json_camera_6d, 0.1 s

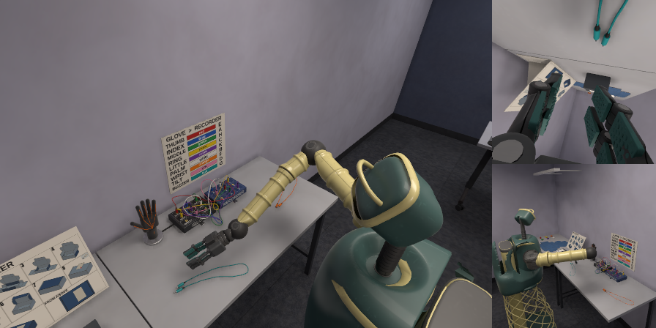R -229 397 1191, -85 53 -7, 40 54 -75, 42. Base. Camera 1152, 3 -82 -58
{"arm": {"position": [-0.229, 0.397, 1.191], "rotation": [0.356, 0.660, 0.662, 0.395, 0.535, -0.747], "gripper": 0.042}, "base": [0.000, 0.000, 0.000]}

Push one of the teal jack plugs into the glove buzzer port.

{"arm": {"position": [-0.227, 0.429, 1.202], "rotation": [0.290, 0.666, 0.687, 0.505, 0.504, -0.701], "gripper": 0.042}, "base": [0.000, 0.000, 0.000]}
